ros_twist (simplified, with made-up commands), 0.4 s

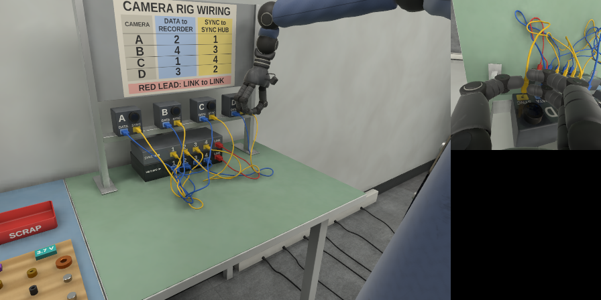R 943 -327 997, -1 27 -96, -12 96 27, 3, tips 0 -15 159, 15 10 159, -15 12 160. Base. Camera 63 336 1296, 78 -50 -38, -53 -85 2

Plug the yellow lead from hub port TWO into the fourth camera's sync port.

twist: {linear: {x: 0.016, y: 0.000, z: -0.002}, angular: {x: 0.00, y: 0.00, z: 0.00}}
gripper: {position: 0.000}
thumb: {thumb_x: 0.000, thumb_y: 0.000, thumb_z: 0.000}
index: {index_x: 0.000, index_y: 0.000, index_z: 0.000}
middle: {middle_x: 0.000, middle_y: 0.000, middle_z: 0.000}
cmd_vel: {linear: {x: 0.000, y: 0.000}, angular: {z: 0.000}}
